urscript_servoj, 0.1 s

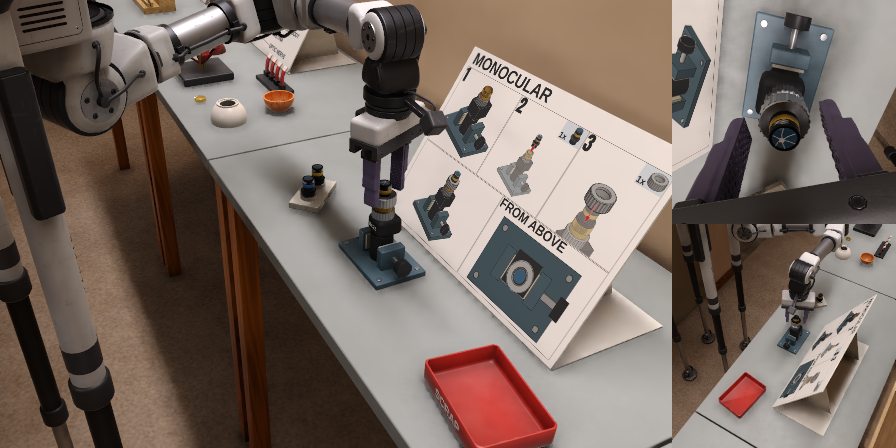R joints -11 98 80 116 78 96 154, 530 -318 127, 0 0 -100, -98 -17 0, 52. Torso joints 622. Base. Camera -81 -909 613, 56 63 -54, 75 -66 1
servoj([-0.1949, 1.7035, 1.3903, 2.0213, 1.3688, 1.6717, 2.6887])
rq_move(135)
set_torso([0.622])
set_base([0.000, 0.000, 0.0000])

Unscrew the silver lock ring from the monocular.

servoj([-0.1966, 1.6930, 1.4074, 2.0283, 1.3853, 1.6595, 2.6875])
rq_move(136)
